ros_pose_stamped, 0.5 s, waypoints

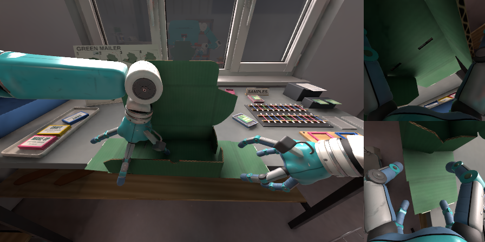R 354 -185 774, 43 51 -75, 69 -72 -9, 95, tips 0 -54 123, 54 0 123, 0 54 123, -54 0 123. L 407 147 766, -1 34 -94, -100 -7 -2, 126, tips 0 101 103, 103 0 102, 0 -102 102, -99 0 106. Base. Head 0 35. Camera 164 0 1043, 82 0 -57, 0 -100 0
right_pose: {position: {x: 0.3543, y: -0.1852, z: 0.7744}, orientation: {x: -0.873, y: -0.332, z: -0.313, w: 0.171}}
right_gripper: {position: 0.0946}
right_thumb: {thumb_x: 0.0000, thumb_y: -0.0542, thumb_z: 0.1228}
right_index: {index_x: 0.0542, index_y: 0.0000, index_z: 0.1233}
right_middle: {middle_x: 0.0000, middle_y: 0.0538, middle_z: 0.1230}
right_ring: {ring_x: -0.0539, ring_y: 0.0000, ring_z: 0.1230}
left_pose: {position: {x: 0.4067, y: 0.1468, z: 0.7661}, orientation: {x: -0.721, y: 0.671, z: 0.120, w: 0.122}}
left_gripper: {position: 0.1261}
left_thumb: {thumb_x: 0.0000, thumb_y: 0.1012, thumb_z: 0.1033}
left_index: {index_x: 0.1029, index_y: 0.0000, index_z: 0.1016}
left_middle: {middle_x: 0.0000, middle_y: -0.1024, middle_z: 0.1022}
left_ring: {ring_x: -0.0987, ring_y: 0.0000, ring_z: 0.1059}
base: {forward: 0.0000, left: 0.0000, turn_left: 0.000}
head: {pan: -0.001, tilt: 0.611}

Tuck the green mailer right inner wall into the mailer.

right_pose: {position: {x: 0.3838, y: -0.1763, z: 0.8007}, orientation: {x: -0.866, y: -0.367, z: -0.282, w: 0.189}}
right_gripper: {position: 0.0643}
right_thumb: {thumb_x: 0.0000, thumb_y: -0.0387, thumb_z: 0.1228}
right_index: {index_x: 0.0308, index_y: 0.0000, index_z: 0.1223}
right_middle: {middle_x: 0.0000, middle_y: 0.0306, middle_z: 0.1220}
right_ring: {ring_x: -0.0304, ring_y: 0.0000, ring_z: 0.1216}
left_pose: {position: {x: 0.4050, y: 0.1482, z: 0.7604}, orientation: {x: -0.712, y: 0.675, z: 0.139, w: 0.133}}
left_thumb: {thumb_x: 0.0010, thumb_y: 0.1032, thumb_z: 0.1014}
left_index: {index_x: 0.1018, index_y: 0.0000, index_z: 0.1026}
left_middle: {middle_x: 0.0000, middle_y: -0.1034, middle_z: 0.1013}
left_ring: {ring_x: -0.0997, ring_y: 0.0000, ring_z: 0.1050}
base: {forward: -0.0001, left: 0.0000, turn_left: 0.000}
